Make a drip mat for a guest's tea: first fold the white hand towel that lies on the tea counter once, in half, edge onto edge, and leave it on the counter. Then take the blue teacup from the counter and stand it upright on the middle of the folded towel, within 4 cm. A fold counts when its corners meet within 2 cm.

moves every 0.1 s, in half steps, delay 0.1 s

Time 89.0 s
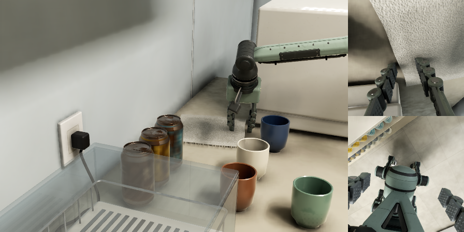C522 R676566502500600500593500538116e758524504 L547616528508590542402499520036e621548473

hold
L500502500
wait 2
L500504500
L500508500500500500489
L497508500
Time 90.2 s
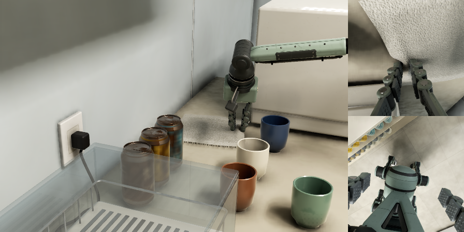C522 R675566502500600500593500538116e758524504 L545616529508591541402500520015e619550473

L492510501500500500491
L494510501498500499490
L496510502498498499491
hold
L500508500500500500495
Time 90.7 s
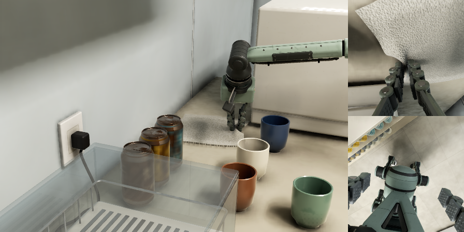C522 R675566502500600500593500538116e758524504 L543616529508590542402500519011e617551472

L500506500500500500494
L500496500500500500495
L497480500499500502500
L490458502502498504500
L482440506504496508500
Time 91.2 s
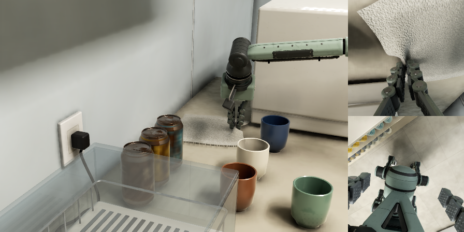C522 R675566503500600500593500538116e758524504 L543613529507591542402499519004e617550472

L472438508504494511500
L461444512505494512500
L452456514507494514500
L446468515507494514500
L453482513505494512500
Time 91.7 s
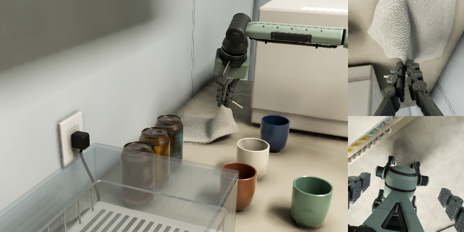C522 R675566502500600500593500538116e758524504 L533598532495589546402487514004e614549469

L465494510505496509500
L484498507
hold
L500500500
hold
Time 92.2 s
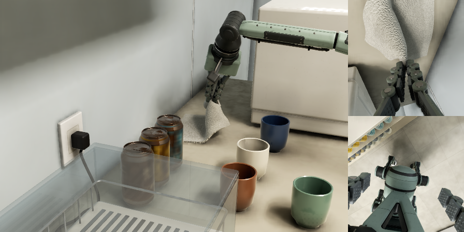C522 R675566502500600500593500538116e758524504 L527597534489587548402482511004e610552467

hold
hold
hold
hold
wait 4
L489502504502498504500
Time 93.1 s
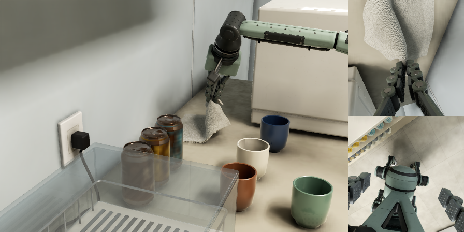C522 R675566502500600500593500538116e758524504 L527597534489587548402482511004e610552468

L477508509504496508500
L466520513505496509500
L460532516507496514500
L464546515507496514500
L474552512507496511500
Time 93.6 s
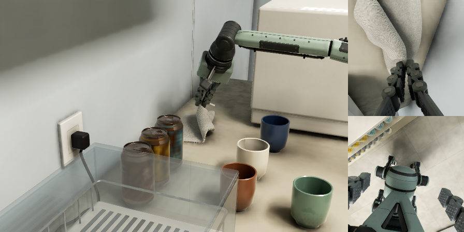C522 R675566502500600500593500538116e758524504 L519602537480583551404473507004e608556468

L484548507504496508500
L493540502503498505500
L497524500502498504500
L500512500500498503525
L501502498500500500500
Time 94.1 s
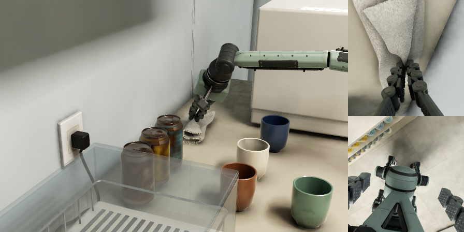C522 R675566502500600500593500538116e758524504 L516613538474580553406467504004e609559471

L500498497
L500496497
L500494500
hold
L500496500
